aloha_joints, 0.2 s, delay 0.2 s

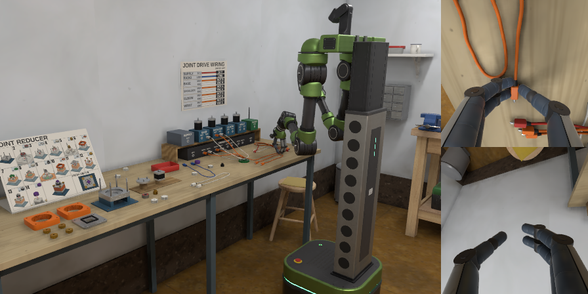R joints 23 3 138 -46 -81 -97, 492 -495 1091, 69 -41 -60, 34 91 -23, 25, tips 0 -21 145, 12 20 146, -12 20 146. L joints -41 0 112 -17 -76 -151, 427 -45 836, -1 -5 -100, 98 -20 0, 7, tips 0 14 145, 12 -9 146, -12 -11 146. Torso joints 599. Base. Camera -909 1972 1443, 65 -72 -24, -74 -67 0
[-0.711, -0.004, 1.960, -0.296, -1.319, -2.631, 0.06, 0.000, 0.014, 0.145, 0.012, -0.009, 0.146, -0.012, -0.011, 0.146, 0.395, 0.051, 2.402, -0.804, -1.405, -1.697, 0.19, 0.000, -0.021, 0.145, 0.012, 0.020, 0.146, -0.012, 0.020, 0.146, 0.599, 0.000, 0.000, 0.000]

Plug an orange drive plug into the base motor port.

[-0.708, 0.030, 2.049, -0.297, -1.435, -2.653, 0.00, 0.000, 0.001, 0.139, 0.012, 0.001, 0.142, -0.012, 0.000, 0.141, 0.396, 0.050, 2.402, -0.804, -1.405, -1.698, 0.19, 0.000, -0.021, 0.145, 0.012, 0.020, 0.147, -0.012, 0.020, 0.146, 0.599, 0.000, 0.000, 0.000]
